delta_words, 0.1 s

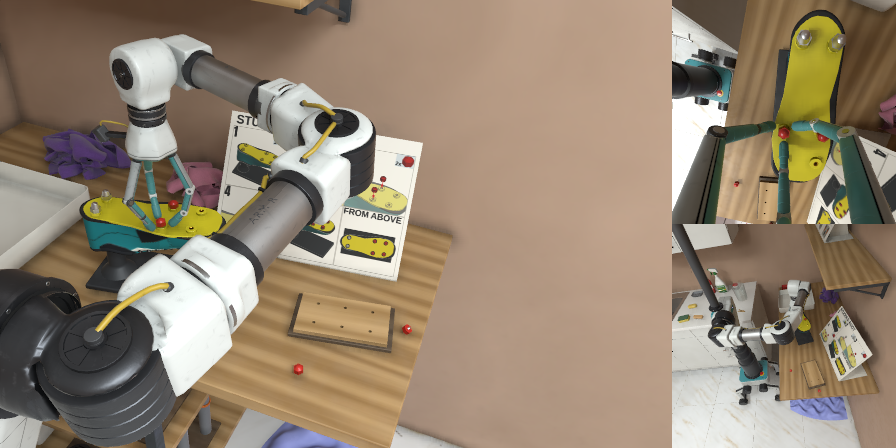R -270 654 858, 0 100 0, 53 0 85, 28, tips 0 -21 200, 18 10 199, -18 10 199. Camera 840, 5 60 80, 100 -8 0

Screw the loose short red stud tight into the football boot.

R right 0 ccw 41 close 5t500504500i498499500m503499500
